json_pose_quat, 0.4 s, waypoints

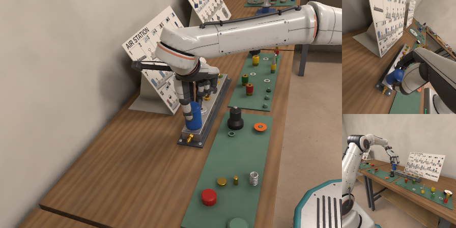R 663 147 101, 1 0 -100, 9 -100 0, 44, tips 22 33 176, 34 98 178, 9 98 178, -14 61 79, -31 59 72. Base. Camera 396 801 598, 38 -72 -58, -92 -37 -13
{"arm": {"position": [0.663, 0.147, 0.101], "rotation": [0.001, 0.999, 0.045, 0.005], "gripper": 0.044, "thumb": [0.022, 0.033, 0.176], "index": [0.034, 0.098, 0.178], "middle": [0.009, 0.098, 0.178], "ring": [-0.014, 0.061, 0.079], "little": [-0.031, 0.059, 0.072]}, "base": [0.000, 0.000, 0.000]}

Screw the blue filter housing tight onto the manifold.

{"arm": {"position": [0.663, 0.148, 0.101], "rotation": [0.000, 0.999, -0.047, 0.000], "gripper": 0.046, "thumb": [0.022, 0.032, 0.176], "index": [0.034, 0.099, 0.178], "middle": [0.009, 0.099, 0.179]}}
